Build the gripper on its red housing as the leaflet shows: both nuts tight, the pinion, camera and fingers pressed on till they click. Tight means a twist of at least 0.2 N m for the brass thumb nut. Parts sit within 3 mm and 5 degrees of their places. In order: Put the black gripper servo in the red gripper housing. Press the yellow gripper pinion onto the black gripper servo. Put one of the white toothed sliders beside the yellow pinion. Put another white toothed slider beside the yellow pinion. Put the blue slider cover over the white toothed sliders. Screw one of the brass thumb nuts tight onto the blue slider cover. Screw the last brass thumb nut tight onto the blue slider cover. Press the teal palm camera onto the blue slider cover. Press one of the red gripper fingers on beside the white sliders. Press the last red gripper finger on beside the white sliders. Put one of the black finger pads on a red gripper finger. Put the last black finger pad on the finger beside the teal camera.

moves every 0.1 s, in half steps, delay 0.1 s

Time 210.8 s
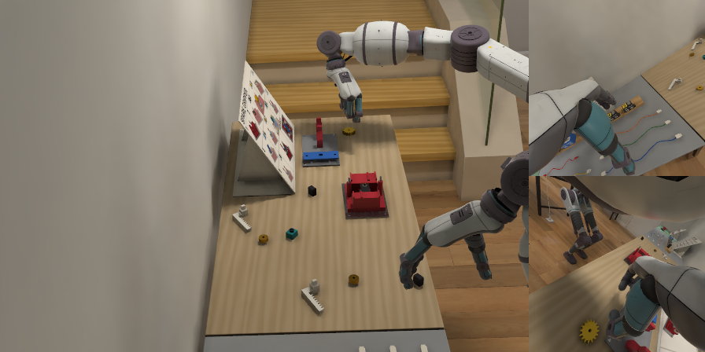C532 R557789787501600499521499402028t523524638i524591636m508554592e648727772 L571722511500600500600500497119t521514652i530370654m506370654e645755457

R496542546504522503500
R495526528504514503500
R498512513
hold
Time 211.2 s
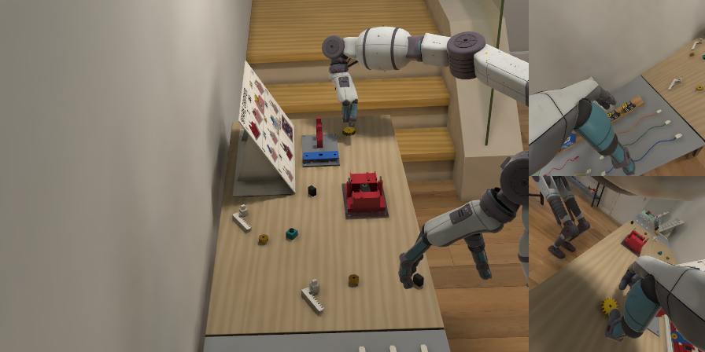C532 R557798798500600500503500400030t524523634i524593636m508554593e646732771 L571722511500600500600500497119t521514652i530370654m506370654e646755457

hold
hold
hold
hold
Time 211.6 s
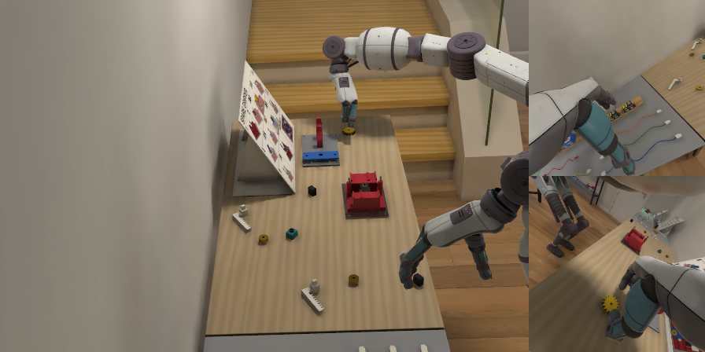C532 R557798798500600500502500400030t524523634i524593636m508554593e646732772 L571722511500600500600500497119t521514652i530370654m506370654e646755457

R499508498
R499518498
R499528498
R499534498
R499532498
